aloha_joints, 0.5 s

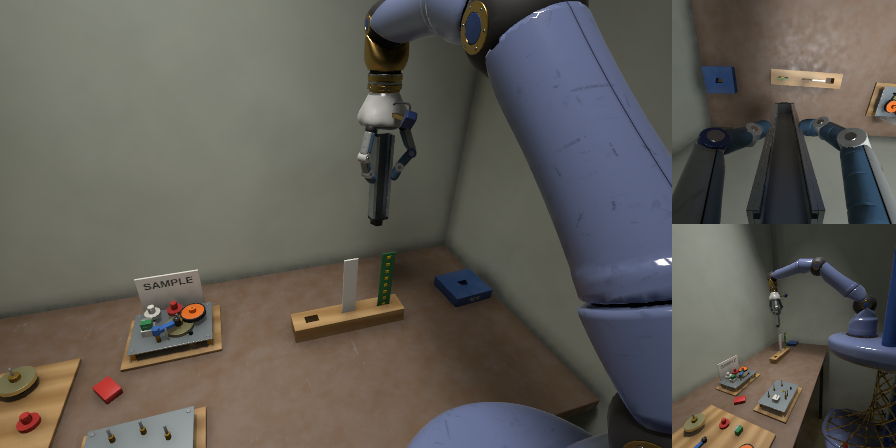R joints -17 41 -9 57 6 85 -68, 607 116 320, -6 -2 -100, 23 97 -3, 27, tips 0 -25 146, 23 14 145, -10 6 145. Torso joints 592. Base. Camera -51 250 586, 87 -7 -50, -7 -100 2
[-0.288, 0.723, -0.155, 0.997, 0.098, 1.491, -1.186, 0.19, 0.000, -0.025, 0.146, 0.023, 0.014, 0.145, -0.010, 0.006, 0.145, 0.592, 0.000, 0.000, 0.000]

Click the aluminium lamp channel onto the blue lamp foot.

[-0.258, 0.714, -0.157, 1.030, 0.096, 1.467, -1.219, 0.08, 0.000, 0.000, 0.133, -0.006, -0.008, 0.125, 0.010, -0.006, 0.132, 0.592, 0.000, 0.000, 0.000]
